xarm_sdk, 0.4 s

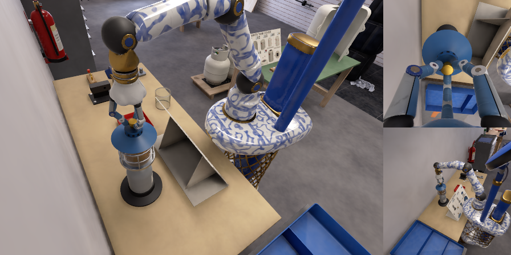R 558 99 398, 0 -1 -100, -99 16 0, 22, tips 0 -18 147, 16 10 147, -16 10 147. Base. Camera 616 558 839, -35 -61 -71, -91 40 10
arm.set_servo_cartesian([558.5, 98.8, 397.9, -180.0, -0.4, -99.4])
arm.set_gripper_position(129)
arm.move_thumb(0.0, -18.2, 146.9)
arm.move_index(16.1, 9.9, 146.9)
arm.move_middle(-16.4, 10.1, 146.7)
base.move(0.0, 0.0, 0.0)

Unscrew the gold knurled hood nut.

arm.set_servo_cartesian([558.7, 99.1, 397.9, -180.0, -0.4, -99.4])
arm.set_gripper_position(157)
arm.move_thumb(0.0, -21.2, 146.9)
arm.move_index(19.1, 11.7, 147.2)
arm.move_middle(-19.0, 11.4, 146.8)
base.move(0.2, 0.2, 0.0)
